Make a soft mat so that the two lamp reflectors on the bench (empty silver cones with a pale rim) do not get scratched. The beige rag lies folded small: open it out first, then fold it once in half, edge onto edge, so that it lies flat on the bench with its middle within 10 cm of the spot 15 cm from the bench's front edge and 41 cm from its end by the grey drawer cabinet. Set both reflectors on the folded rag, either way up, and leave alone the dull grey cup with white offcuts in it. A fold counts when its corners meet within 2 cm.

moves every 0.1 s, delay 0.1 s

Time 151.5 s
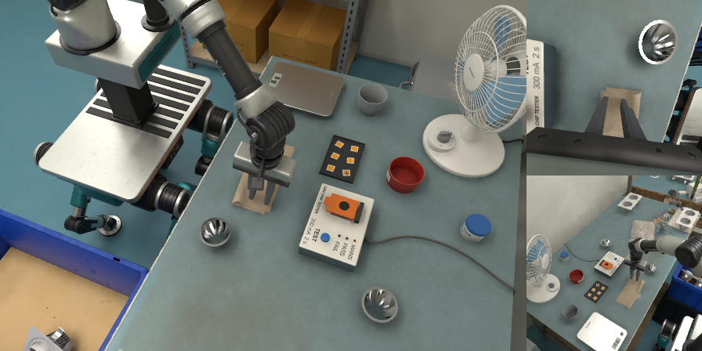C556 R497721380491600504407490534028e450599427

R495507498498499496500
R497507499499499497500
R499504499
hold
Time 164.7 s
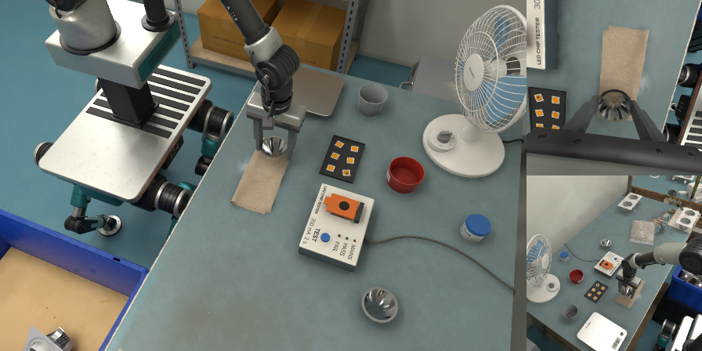C556 R506717413499600500407499537072e452584445

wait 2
R499501500
R498502500
R498503501
R498503501
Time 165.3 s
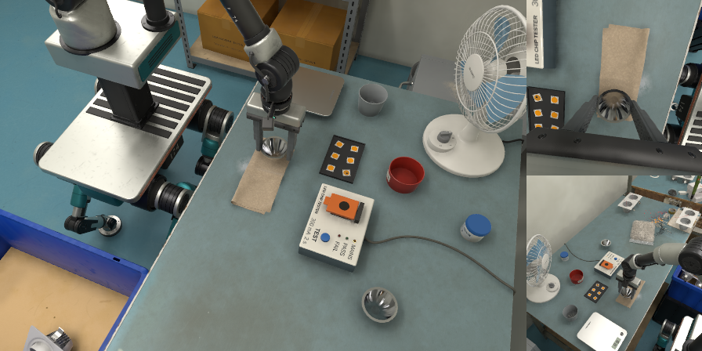C556 R506718413499600500407499536072e452585445

R499503501
R499504501
R499504501
hold
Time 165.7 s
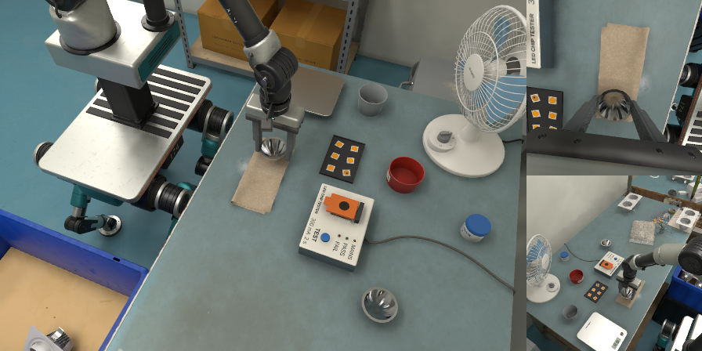C556 R505719413499600500407499536072e453585445

R500502500
hold
R500502499
hold
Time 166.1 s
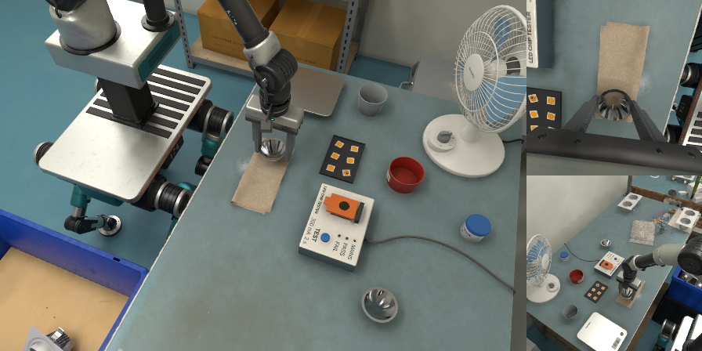C556 R505720413499600500407499536072e453585445

hold
hold
R501500500500500500504
hold
